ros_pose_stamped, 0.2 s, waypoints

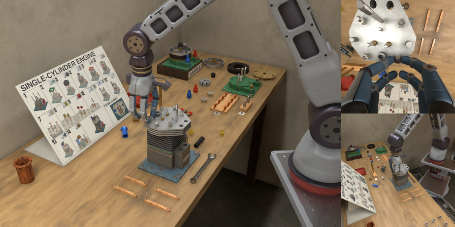R 782 -190 187, -2 -4 -100, 46 89 -5, 14, tips 19 -16 147, 18 14 146, -18 9 144, -18 -9 144. Base. Camera 755 753 761, -5 -85 -52, -100 6 0
pose: {position: {x: 0.7822, y: -0.1899, z: 0.1868}, orientation: {x: -0.236, y: -0.971, z: 0.023, w: 0.004}}
gripper: {position: 0.0139}
thumb: {thumb_x: 0.0185, thumb_y: -0.0157, thumb_z: 0.1468}
index: {index_x: 0.0184, index_y: 0.0141, index_z: 0.1458}
middle: {middle_x: -0.0184, middle_y: 0.0086, middle_z: 0.1439}
ring: {ring_x: -0.0184, ring_y: -0.0093, ring_z: 0.1441}
base: {forward: 0.0000, left: 0.0000, turn_left: 0.000}

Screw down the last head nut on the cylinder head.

pose: {position: {x: 0.7836, y: -0.1817, z: 0.1868}, orientation: {x: 0.019, y: -1.000, z: 0.002, w: 0.001}}
gripper: {position: 0.0242}
thumb: {thumb_x: 0.0185, thumb_y: -0.0197, thumb_z: 0.1469}
index: {index_x: 0.0184, index_y: 0.0211, index_z: 0.1468}
middle: {middle_x: -0.0184, middle_y: 0.0166, middle_z: 0.1459}
ring: {ring_x: -0.0184, ring_y: -0.0173, ring_z: 0.1461}
